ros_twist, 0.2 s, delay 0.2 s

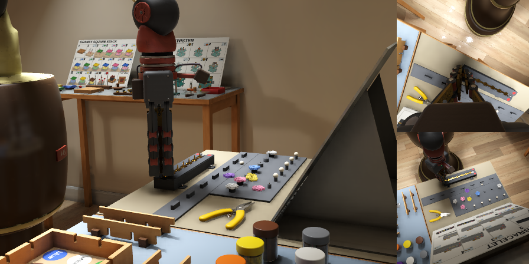R 486 -228 47, -1 0 -100, -18 98 0, 6. Camera 636 -1063 287, -9 97 -21, 100 9 -2

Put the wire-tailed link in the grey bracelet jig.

twist: {linear: {x: -0.001, y: -0.001, z: -0.003}, angular: {x: 0.00, y: 0.00, z: 0.00}}
gripper: {position: 0.000}
